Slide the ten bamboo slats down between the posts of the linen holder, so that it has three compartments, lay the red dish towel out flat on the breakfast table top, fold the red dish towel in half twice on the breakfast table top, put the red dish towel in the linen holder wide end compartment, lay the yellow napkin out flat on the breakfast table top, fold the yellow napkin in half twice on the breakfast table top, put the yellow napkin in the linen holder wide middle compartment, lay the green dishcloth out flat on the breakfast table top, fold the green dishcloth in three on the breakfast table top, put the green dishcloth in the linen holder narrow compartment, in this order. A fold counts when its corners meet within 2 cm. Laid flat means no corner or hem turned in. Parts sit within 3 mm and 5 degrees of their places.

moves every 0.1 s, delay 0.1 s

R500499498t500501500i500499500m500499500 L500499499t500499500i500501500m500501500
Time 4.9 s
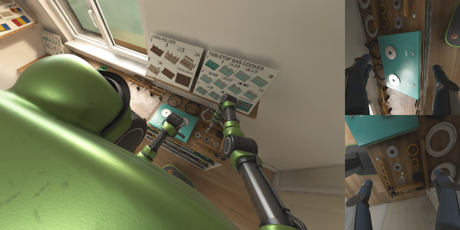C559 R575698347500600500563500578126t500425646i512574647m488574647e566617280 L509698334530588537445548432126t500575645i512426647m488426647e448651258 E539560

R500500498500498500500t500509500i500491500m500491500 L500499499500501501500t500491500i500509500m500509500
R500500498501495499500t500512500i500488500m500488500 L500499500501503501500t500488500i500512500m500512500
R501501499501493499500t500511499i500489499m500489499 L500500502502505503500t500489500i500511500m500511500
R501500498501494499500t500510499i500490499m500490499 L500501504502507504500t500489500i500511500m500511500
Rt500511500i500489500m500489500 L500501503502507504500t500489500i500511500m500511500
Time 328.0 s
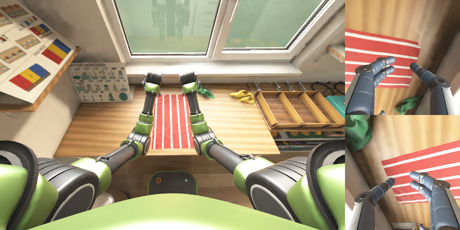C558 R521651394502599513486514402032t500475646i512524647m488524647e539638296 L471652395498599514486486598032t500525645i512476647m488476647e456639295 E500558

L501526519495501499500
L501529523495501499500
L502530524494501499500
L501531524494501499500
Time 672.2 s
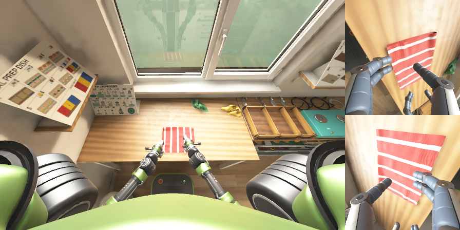C558 R522715324486588546524548415045t500468646i512530647m488530647e573646211 L479714312519589542527454585045t500532646i512470647m488470647e417643209 E500558

R475494521513482500500 L498495502510514500500
R474495521512482499500 L498495503510514500500
R474497521510481499500 L498496504509514501500
R474498523508480498500 L498497503507514502500
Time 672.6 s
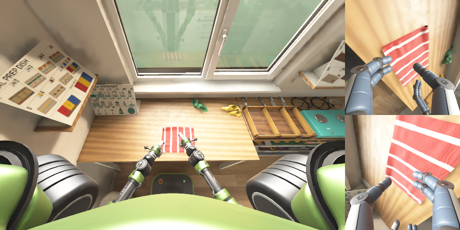C558 R514713330477581554539559429045t500468646i512530647m488530647e569648214 L478712313526583549539445574045t500532646i512470647m488470647e421641203 E500558

R475499524506479497500 L498499502505514503500
R475500524504478495500 L499500502503515504500
R476499524502478494500 L499501502501516504500
R477499523501478493500 L499501502500517505500
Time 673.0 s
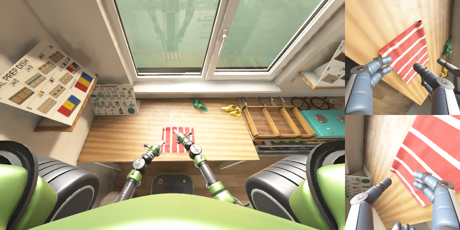C558 R505712338468578554556562444045t500468646i512530647m488530647e564651221 L478712314531581549552442563045t500532646i512470647m488470647e430641200 E500558

R477500522499478492500 L498501502498518506500
R477501521498479490500 L498501503497518508500
R476501520497479489500 L498501504496519509500
R476501520496480488500 L499502503495519510500
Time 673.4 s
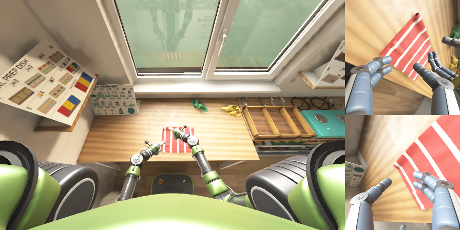C558 R498712345463581545573555460045t500468646i512530647m488530647e558653232 L478712315534584542567447553045t500532646i512470647m488470647e438643201 E500558

R476500519495481487500 L499502503495520510500
R477500519494482486500 L499502503494520511500
R479500518493483485500 L499501503493520511500
R481500517493484485500 L499501503493519512500
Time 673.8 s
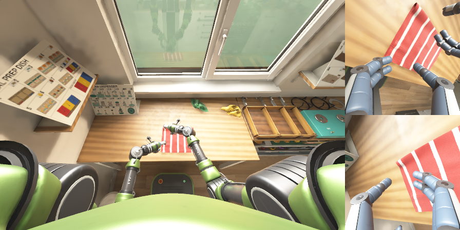C558 R490713350467588533587542474045t500468646i512530647m488530647e554654246 L477713315532590530582458539045t500532646i512470647m488470647e442647208 E500558

R483499517492486485500 L499501502493518512500
R484499515492488485500 L500501502493517512500
R485499513492489485500 L500501502493516512500
R485499511492490485500 L501501503493515512500
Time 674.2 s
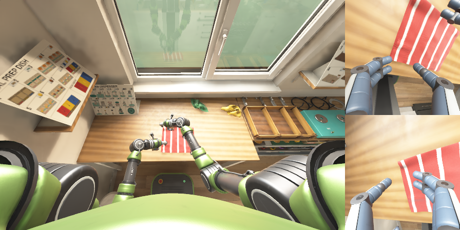C558 R485713355478595521596525485045t500468646i512530647m488530647e548653260 L477714316524595517593472524045t500532646i512470647m488470647e442650216 E500558

R486499511492491486500 L501500503493514511500
R486500511492492486500 L502500502493513511500
R487500511491493486500 L502499502494513511500
R488501510490493485500 L502500501494512511500
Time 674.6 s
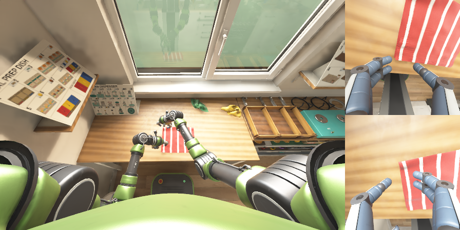C558 R481714359492599511599509493045t500468646i512530647m488530647e541650272 L477714317514599507598485511045t500532646i512470647m488470647e441652224 E500558

R490500509489494485500 L501500500494511510500
R493500505492496489500 L501500500495508507500
hold
R499499500
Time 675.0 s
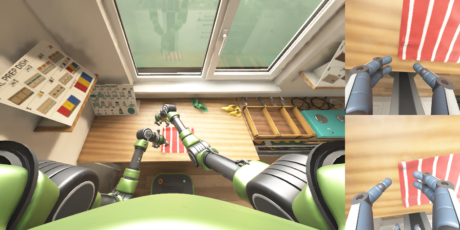C558 R478714361506600501600494499045t500468646i512530647m488530647e533643284 L477714317504600500600496501045t500532646i512470647m488470647e441653231 E500558

hold
hold
hold
R500502499 L500502500
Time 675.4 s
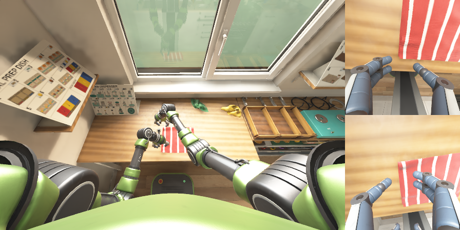C558 R478714361507600500600493499045t500468646i512530647m488530647e532642286 L477714317504600499600496500045t500532646i512470647m488470647e441654232 E500558

R500508499e499508501 L500509500e500509500
R501517499e499517501 L500518499e500518500
R501526499e499525502 L500526499e500525500
R501529499e499527502 L500529499e500528500
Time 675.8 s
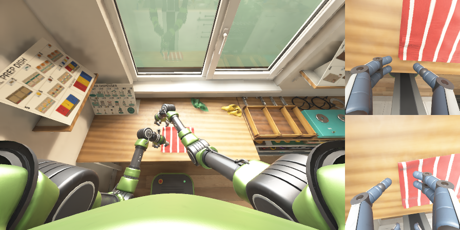C558 R478715361507600500600493499045t500468646i512530647m488530647e532641286 L477715317504600499600496500045t500532646i512470647m488470647e441653233 E500558

R501528499e499527502 L501528499e500528500
R500521499e500524501 L501521499e500525500
hold
hold
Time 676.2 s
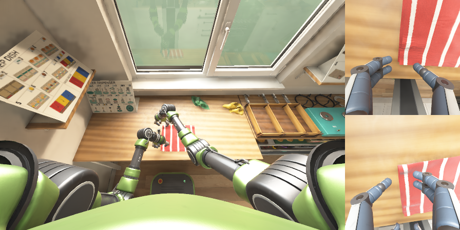C558 R478715361507600500600493499045t500468646i512530647m488530647e532641286 L477715317504600499600496500045t500532646i512470647m488470647e441653232 E500558

hold
hold
R501502499 L500503499
R501505500 L500506500
R501509499 L500510500
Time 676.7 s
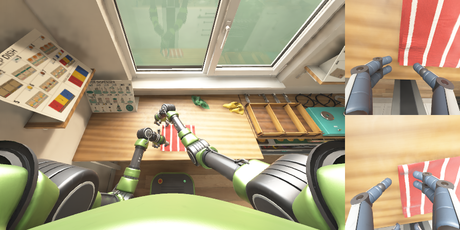C558 R478714361507600500600493499045t500468646i512530647m488530647e532642286 L477714317504600499600496500045t500532646i512470647m488470647e441654232 E500558

R501514498 L500514500
R501516498 L500516500
R501518499 L501517500
R501518500 L501518500
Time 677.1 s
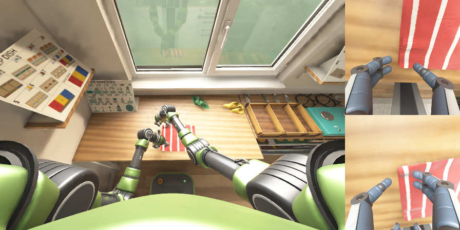C558 R478719361507600500600493499045t500468646i512530647m488530647e532642287 L477718317504600499600496500045t500532646i512470647m488470647e441654233 E500558

R501518500500500500500 L501518499
R501516500 L501516499
R501513500 L500513499
L500508499
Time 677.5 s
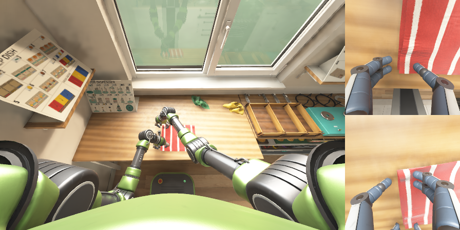C558 R478724361507600500600493499045t500468646i512530647m488530647e531641289 L477724317504600499600496500045t500532646i512470647m488470647e442654234 E500558

hold
hold
hold
hold
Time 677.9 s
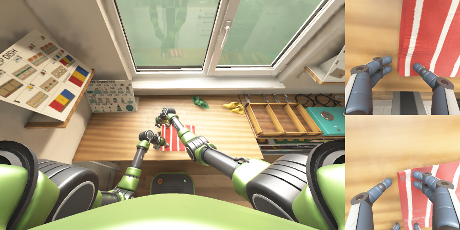C558 R478726362506600500600494500044t500469645i512530647m488530647e530640290 L477726318504600500600496500045t500532646i512470646m488470646e442654235 E500558

R501504499500500496500t500504500i500495500m500496500 L500503499500500498500t500495499i500504500m500504500
R501504498500500493500t500505500m500495500 L500503499500500496500t500494499m500505500
R502504498500500493500i500495500m500495500 L501503498500500495500i500505500
R505505498t500504500i500495500m500495500 L503503498t500496500m500505500
R508505498t500504500i500495500m500495500 L506503498t500496500i500504500
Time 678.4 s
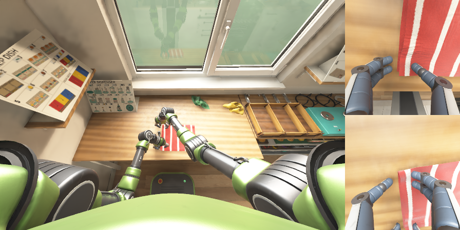C558 R477726362510599501599490500038t500471645i512526647m488526647e529639291 L477726318506600500600494500038t500527645i512471646m488471646e442654235 E500558

R509506498i500495500m500495500 L507503498t500496500i500504500m500504500
R510506497i500495500m500495500 L508503498t500496500i500504500m500499500
R509506496t500504501i500495500m500495500 L507503499t500496500i500504500
R510505496i500495500m500495500 L507503499t500496500i500504500
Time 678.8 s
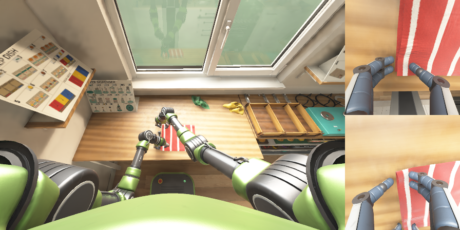C558 R478725363511599501599489500031t500472645i512520647m488520647e529639291 L478726318507600500600493500031t500522645i512475646m488473646e442654235 E500558

R510505497t500499501i500494500m500495500 L506503499t500496501i500504501m500499501
R510505497t500498500i500494500m500495500 L507504499t500496501i500504501m500499501
R509506498i500494500m500495500 L507504499t500495500i500504500m500499501
R509506498i500494500m500495500 L508504499t500494500i500505500
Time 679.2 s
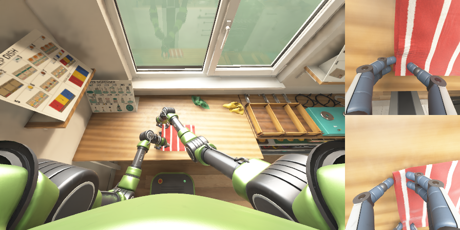C558 R480725363511599501599489500025t500472645i512514647m488515647e531640290 L480726318507600500600493500027t500517646i512479647m488468646e442654236 E500558

R509506498t500500501i500494500m500495500 L507504500t500494500i500505500m500500501
R510506498t500500501i500494500m500495500 L507505499t500495500i500505500m500500501
R510507498i500494500m500495500 L506505499t500494500i500506500m500500501
Rt500501500i500494500m500494500 L505505499t500494500i500506500m500500501
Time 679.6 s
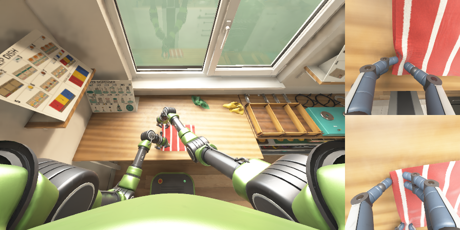C558 R482725363511599501599489500023t500468646i512507647m488509647e531640290 L482726318507600499600493500021t500511646i512483647m488462646e442654236 E500558

Rt500501500i500494500m500494500 Lt500494500i500507500m500500501
Rt500501500m500494500 Lt500493499i500508499
Rt500513497i500491495m500492496
Rt500525493i500484490m500485491 Li500509498m500501500
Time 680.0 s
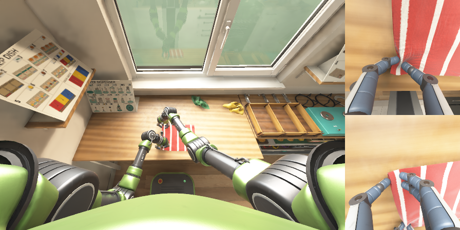C558 R482725363510599501599490500020t500465646i512501647m488502647e532641290 L482726318507600500600493500016t500505646i512485648m488459646e442654237 E500558

Rt500534488i500480486m500481487 L502506499i500506499
R503504498t500525490i500485490m500484490 Lt500489494i500512495m500509500
R502502498500500498500i500487493m500487493 Lt500479487i500521491m500519498
Rt500519492 Lt500474481i500527486m500526495
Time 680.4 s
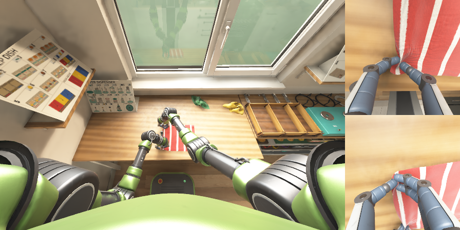C558 R483727362512599500599488500000t500482641i512491641m488492641e532641290 L482726318507600500600493500011t500501645i512487648m488459646e441654236 E500558

Ri500488493m500487493 Lt500477483m500524496
Lt500479485i500528487
Rt500520492
hold
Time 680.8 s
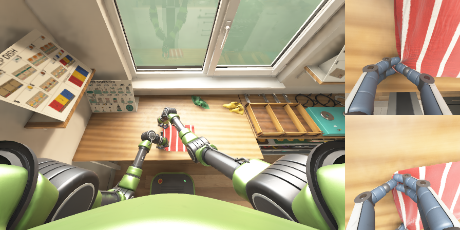C558 R483726362513599500599487500000t500481642i512490641m488491641e531641289 L482726318508600500600492500000t500494641i512488646m488480643e441654236 E500558

hold
hold
Rt500520491
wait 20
R502499498 L502501497
R503495498 L502497497
R504488499 L502490498
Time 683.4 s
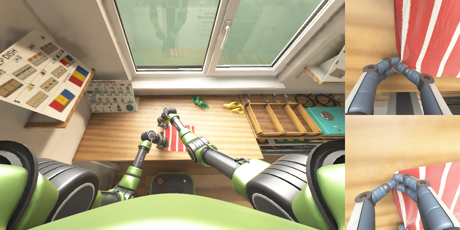C558 R483726362513599500599487500000t500482642i512491642m488492642e531641289 L483726318508600500600492500000t500494641i512488646m488480643e441654236 E500558

R504482500 L503483499m500506499
R505479500t500520491 L504479499i500529487m500506499
R506478499 L505478498
R507478499 L505478498i500529486
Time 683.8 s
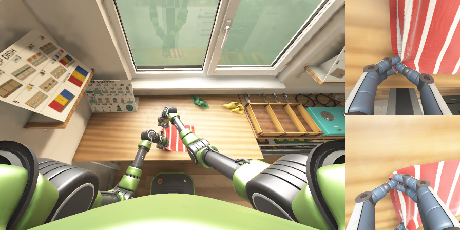C558 R484722361513599500599487500000t500482642i512491642m488492642e533642287 L483722317508600500600492500000t500494641i512488647m488481643e441654234 E500558

R507478499 L506479499i500529486m500506498
R505481499 L506481500
R504485499 L506485500
hold
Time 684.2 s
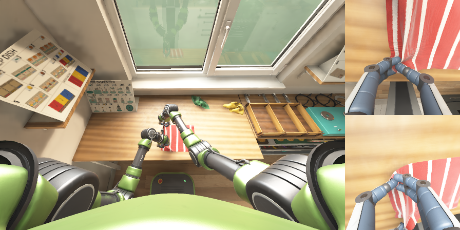C558 R486715361513599500599487500000t500482642i512491642m488492642e534644285 L485715317508600500600492500000t500494641i512488648m488482643e441654234 E500558

L502495499
hold
hold
hold
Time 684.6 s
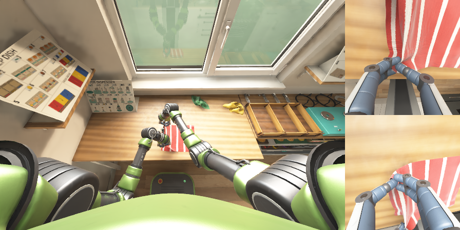C558 R487713361513599500599487500000t500482642i512491642m488492642e535644284 L486713317508600500600492500000t500494641i512488648m488482643e441654235 E500558

hold
hold
hold
hold
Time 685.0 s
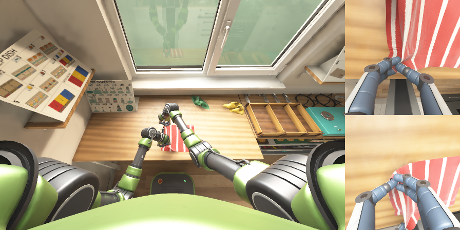C558 R487713361513599500599487500000t500482642i512491642m488492642e535644284 L486713317508600500600492500000t500494641i512488648m488482643e441654235 E500558

hold
hold
hold
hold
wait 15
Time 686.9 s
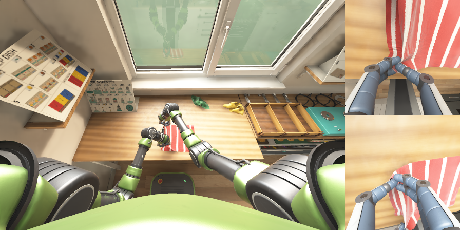C558 R487713361513599500599487500000t500482642i512491642m488492642e535644284 L486713317508600500600492500000t500494641i512488648m488482643e441654235 E500558

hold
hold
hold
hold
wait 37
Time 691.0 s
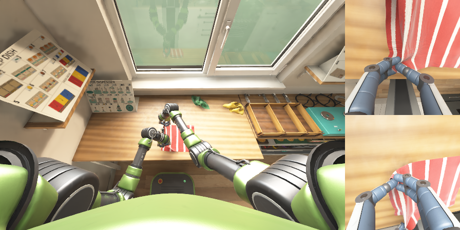C558 R487714361513599500599487500000t500482642i512491642m488492642e535644284 L486713317508600500600492500000t500494641i512488648m488482643e441654235 E500558

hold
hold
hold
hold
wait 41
